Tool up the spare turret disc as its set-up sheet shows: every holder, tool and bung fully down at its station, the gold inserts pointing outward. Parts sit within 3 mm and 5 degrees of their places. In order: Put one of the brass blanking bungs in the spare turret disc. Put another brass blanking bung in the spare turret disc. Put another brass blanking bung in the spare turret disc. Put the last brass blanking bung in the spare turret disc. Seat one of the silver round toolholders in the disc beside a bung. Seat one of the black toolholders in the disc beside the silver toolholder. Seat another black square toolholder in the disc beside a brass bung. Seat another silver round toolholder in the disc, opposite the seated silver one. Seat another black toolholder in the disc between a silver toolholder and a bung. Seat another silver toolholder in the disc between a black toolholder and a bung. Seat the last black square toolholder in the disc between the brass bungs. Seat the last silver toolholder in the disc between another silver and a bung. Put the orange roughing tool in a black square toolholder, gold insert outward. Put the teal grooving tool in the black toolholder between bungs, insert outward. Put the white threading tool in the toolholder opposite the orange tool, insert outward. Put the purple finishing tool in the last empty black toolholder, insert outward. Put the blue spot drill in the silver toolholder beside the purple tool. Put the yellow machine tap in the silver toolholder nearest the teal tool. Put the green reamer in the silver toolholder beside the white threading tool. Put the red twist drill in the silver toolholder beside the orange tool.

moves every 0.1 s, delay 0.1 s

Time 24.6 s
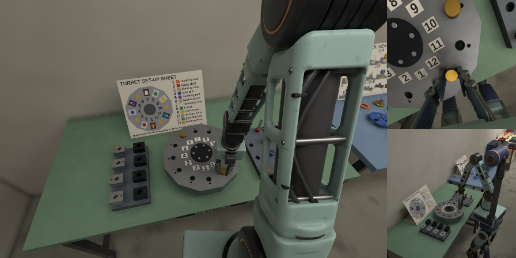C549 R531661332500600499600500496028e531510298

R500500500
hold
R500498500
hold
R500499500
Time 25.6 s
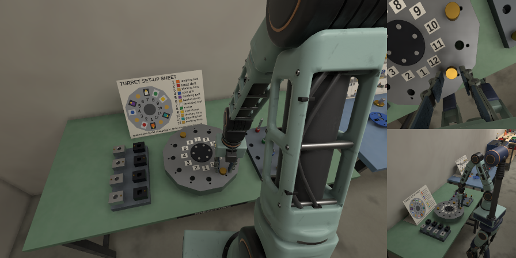C549 R531656332500600500600500496041e531508295

R514485502
R527491505
R539496506
R549501507
R555506508
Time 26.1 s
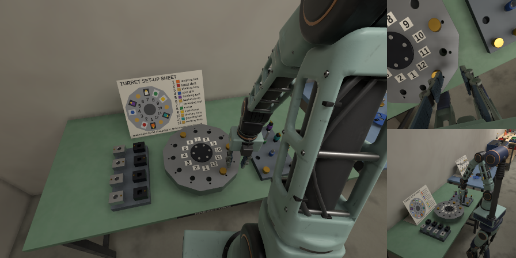C549 R545651334499600499600501496043e537505289

R557512509
R556517509
R549523507
R540526506
R528522504
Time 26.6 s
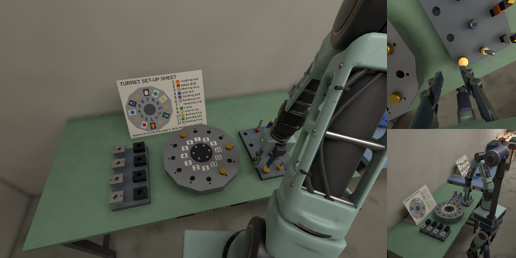C549 R574660338499600499600501496043e553512299

R516514503
R507506501
R502502500
hold
hold
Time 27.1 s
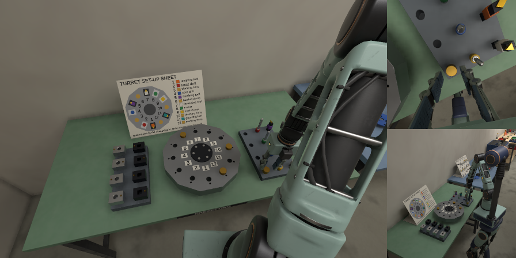C549 R580665339499600499600501496043e560517304

hold
R500508500
R500516500
R500516501
R499512501
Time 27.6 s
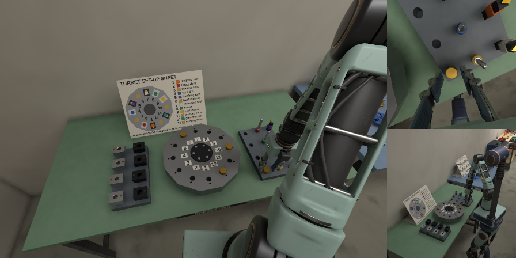C549 R580670339499600499600501496043e561520306

R499507500
hold
hold
R501499500500500500474
hold
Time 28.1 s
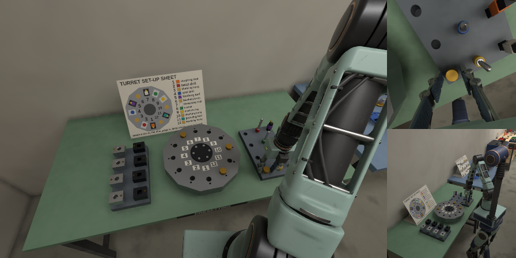C549 R580672339499600499600501496043e562522308

R500500500
hold
hold
hold
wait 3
R500496500
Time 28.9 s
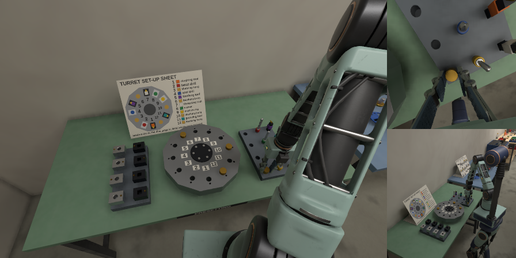C549 R580672339500600499600500496028e562522308

R500489500
R500478500
R499470500
R493465500500500500500
R485465499
